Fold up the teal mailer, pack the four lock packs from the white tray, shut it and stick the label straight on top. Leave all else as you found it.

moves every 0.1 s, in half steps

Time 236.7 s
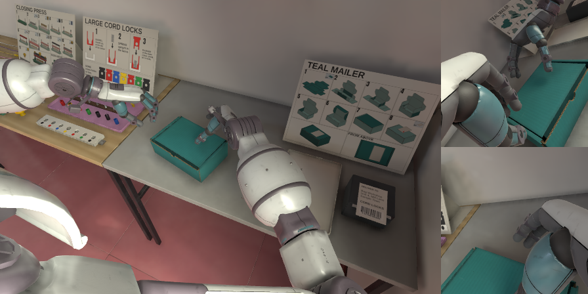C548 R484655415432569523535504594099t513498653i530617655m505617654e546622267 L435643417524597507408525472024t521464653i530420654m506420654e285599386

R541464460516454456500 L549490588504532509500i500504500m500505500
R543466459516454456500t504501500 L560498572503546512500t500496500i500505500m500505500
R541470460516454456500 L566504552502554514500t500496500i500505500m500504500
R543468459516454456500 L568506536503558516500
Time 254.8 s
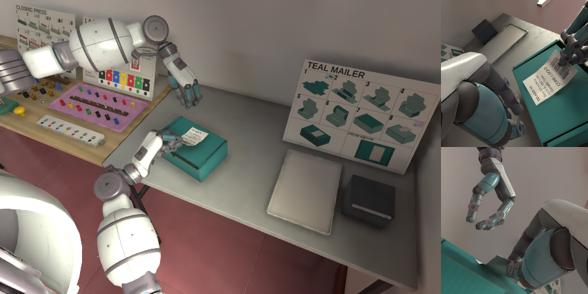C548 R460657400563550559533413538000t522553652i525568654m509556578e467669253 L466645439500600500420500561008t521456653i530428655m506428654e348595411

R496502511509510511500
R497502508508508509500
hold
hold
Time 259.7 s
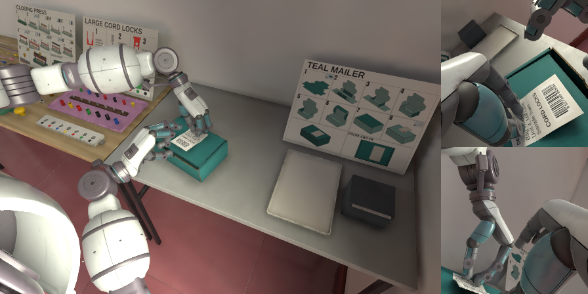C548 R459644390563550559540414531051t521509653i521605655m509554593e464670248 L475660418500600500420500560007t521455653i530428655m506428654e350604408

R527436427e522492445
R519460453e513494466
R509484485e504498489 Lm500497501
Re498500501
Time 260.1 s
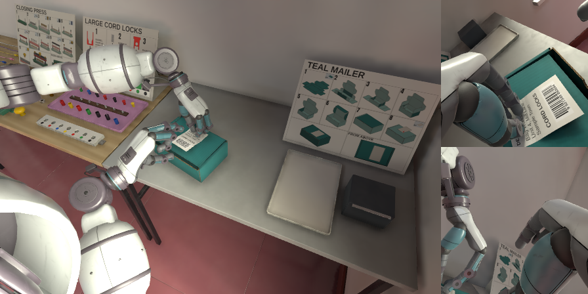C548 R463635379563551559540414532050t521510653i521605655m509555593e467669240 L475660418500600500420499560007t521456653i530428655m506428654e350604408

hold
Lm499498501
Lt499505501
hold
R501504502
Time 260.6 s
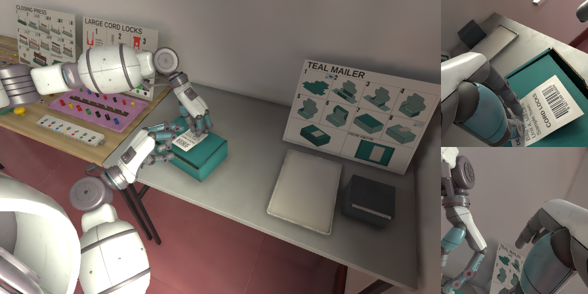C548 R463635379563550559540414531050t521510653i521605655m509555593e467669240 L475660418500600500420500561008t521456653i530428655m505428654e350604408

Lt500504501
hold
hold
L492514492
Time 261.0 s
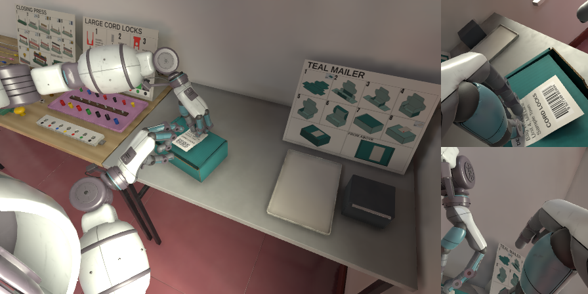C548 R463636379563550559540414531050t521510653i521605655m509555593e467669240 L475660418500600500420500561008t521456653i530428655m505428654e350604408

L484512483m500499501
L475512474
L472512466t503504501
L471512465t504503500
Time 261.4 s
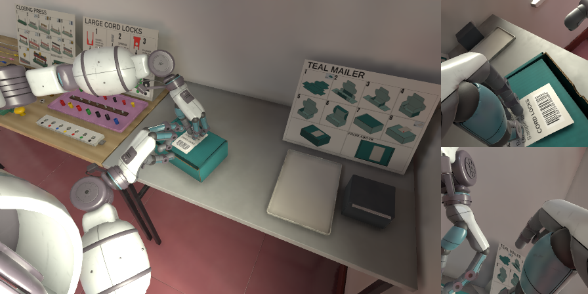C548 R463636380563550559540414531050t521510653i521605655m509555593e467669240 L472660414500600501420500560010t518458653i530429654m505427655e345604407

L471512465m500500499
L471512465t506501500m500501499
L472510466t503499500i500501500m500501500
L472510466t502491498i500505498m500503499e467500495
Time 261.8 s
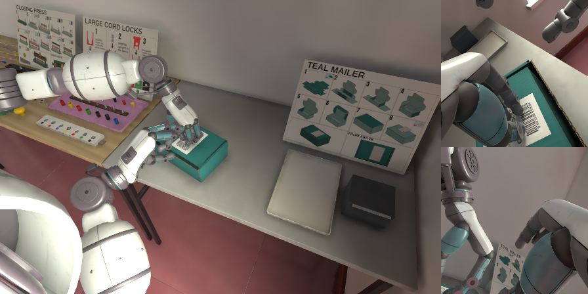C548 R463636380563550559540414531050t521510653i521605655m509555593e467669240 L467660407500600501420500561010t522459653i530429654m506428654e339606406

L475510467t501482495i500510496m501505498
L482508479t501478492i500512495m501506497
Lt501486495i499508497m500504498
Lt500509503i500494502m499495502
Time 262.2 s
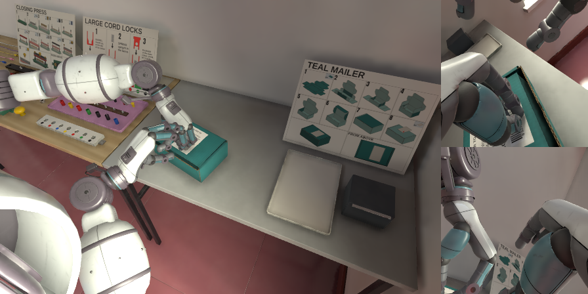C548 R463636380563550559540414531050t521510653i521605655m509555593e467669240 L463661403500600500420500561000t521447650i530434652m506434651e334605405

hold
Lm500495503
R500502500 Lt500508503i500496502
Lt500508502m500498501
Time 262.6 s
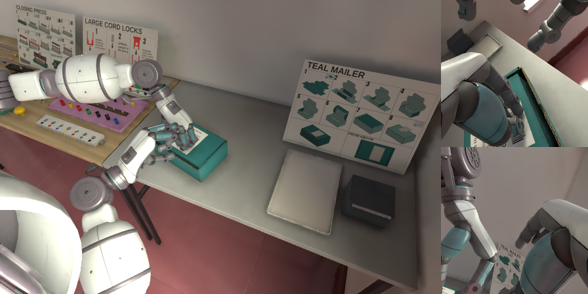C548 R463636380563550559540414531050t521510653i521605655m509555593e467669240 L463661403500600500420500561003t522453652i530429654m506430654e335605405

L495486502t500512502i500493501m500493501
L488450507t500516502i500488501m500488501
L471424519t500514500i500488499m500488500
L446430532i500491500m500490500
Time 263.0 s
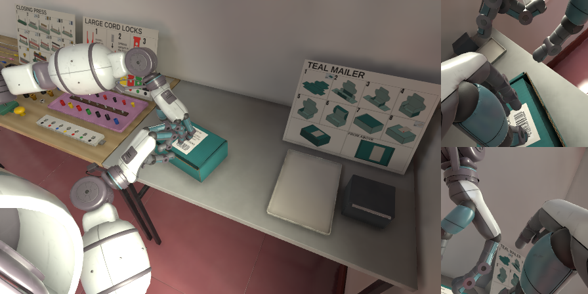C548 R463635380563550559540414531050t521510653i521605655m509555593e467669240 L461652404500600500420500560029t521468654i530418655m506418655e332602407

L425450539t500507500i500492500m500492500
L416458548t500508500i500491500m500491500e431464497
L417458550t500509500i500490500m500490500e432462495
L417460550t500510500i500489500m500489500e435464491
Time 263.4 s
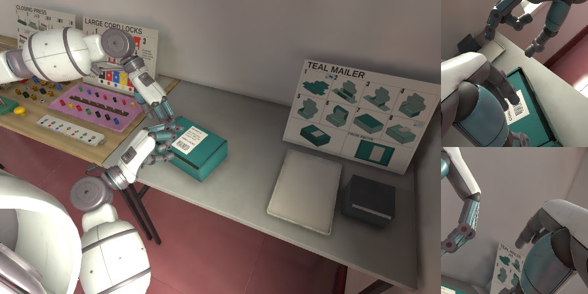C548 R463636380563550559540414531050t521510653i521605655m509555593e467668240 L443641414501600500420500561053t521479654i530405655m506405655e318595406

L418462547t500511500i500489500m500489500e439468490
L418462547t500509500i500491500m500492500
L435470537
L466482522
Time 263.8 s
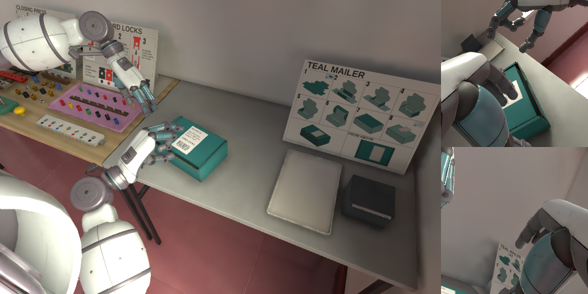C548 R463635380563550559540414531050t521510653i521605655m509555593e467668240 L428634422501600500420501560073t521489654i530395655m506395655e306589403

hold
hold
hold
hold
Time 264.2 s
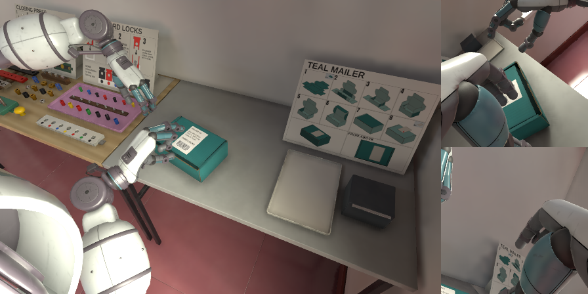C548 R463636380563550559540414531050t521510653i521605655m509555593e467669240 L428634423500600500420500561074t521489654i530395655m506395655e306588403

hold
L497500499
L497500499
hold
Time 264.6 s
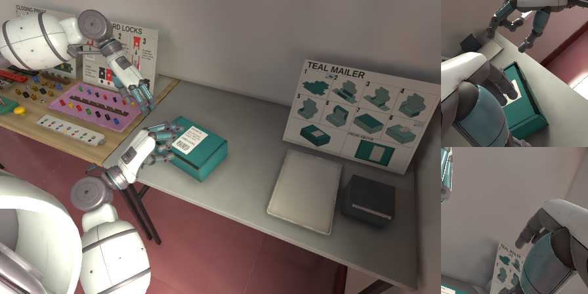C548 R463636380563550559540414531050t521510653i521605655m509555593e467669240 L428634423500600500420500561074t521489654i530395655m506395655e306588403

hold
hold
hold
hold
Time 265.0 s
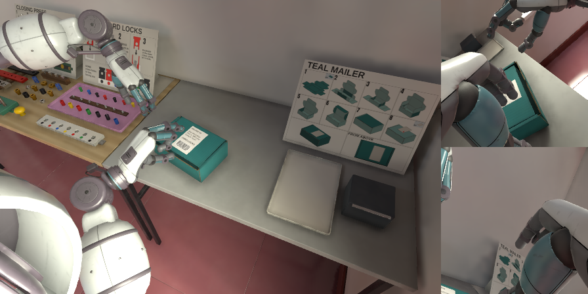C548 R463636380563550559540414531050t521510653i521605655m509555593e467669240 L428634423500600500420500561074t521489654i530395655m506395655e306588403

hold
hold
hold
hold
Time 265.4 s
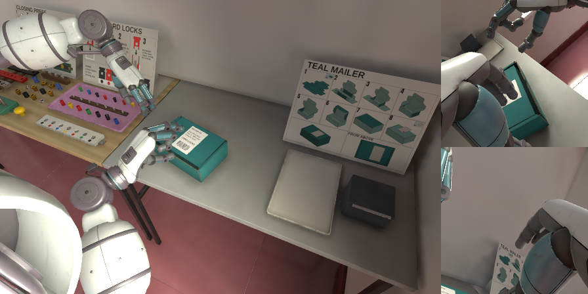C548 R463636380563550559540414531050t521510653i521605655m509555593e467669240 L428634423500600500420500561074t521489654i530395655m506395655e306588403

done
